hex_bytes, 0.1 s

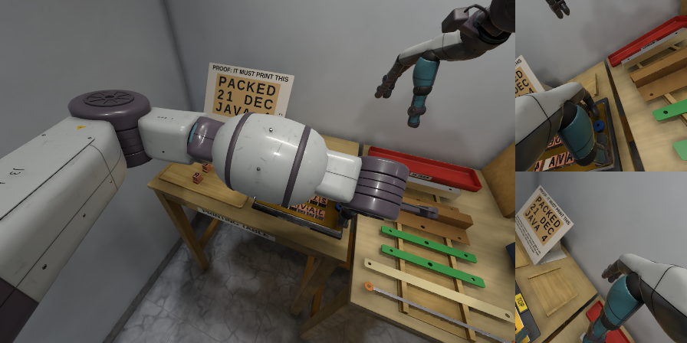R 343 236 459, 0 100 0, -5 0 100, 119, tips 21 -14 152, 30 130 154, 6 130 154. L 222 460 307, 0 100 1, -20 1 -98, 24, tips 24 -27 133, 25 -89 135, 9 -55 93. Base. Head -3 46. Camera 490, 0 72 70, 100 0 0

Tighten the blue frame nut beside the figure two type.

80080080080080080000080080080080080080080080080080280480C7EA804783D158008008008008008008008007EC800800800800800
